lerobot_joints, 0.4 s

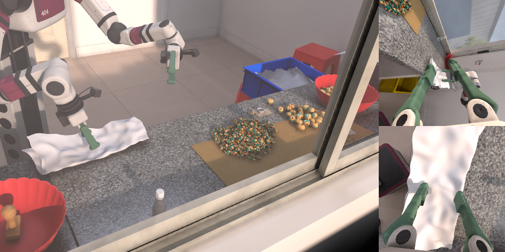R joints 5 45 117 57 -95 -21, 410 -356 799, 24 23 -94, 70 -71 1, 58. L joints 41 -2 73 70 -71 29, 576 -59 899, 22 -95 -21, 5 -20 98, 30. Torso joints 690. Camera 845 -1125 1433, -15 82 -56, 97 23 8
{"right_j1.pos": 4.9, "right_j2.pos": 45.3, "right_j3.pos": 116.8, "right_j4.pos": 57.4, "right_j5.pos": -94.9, "right_j6.pos": -21.3, "right_grip.pos": 58, "left_j1.pos": 41.3, "left_j2.pos": -1.9, "left_j3.pos": 73.4, "left_j4.pos": 70.4, "left_j5.pos": -70.9, "left_j6.pos": 29.2, "left_grip.pos": 30, "t1.pos": 690.1}

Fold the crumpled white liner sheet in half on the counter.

{"right_j1.pos": 2.2, "right_j2.pos": 45.5, "right_j3.pos": 122.1, "right_j4.pos": 58.1, "right_j5.pos": -95.2, "right_j6.pos": -17.7, "right_grip.pos": 25, "left_j1.pos": 41.3, "left_j2.pos": -1.9, "left_j3.pos": 73.4, "left_j4.pos": 70.4, "left_j5.pos": -70.9, "left_j6.pos": 29.2, "left_grip.pos": 30, "t1.pos": 690.1}
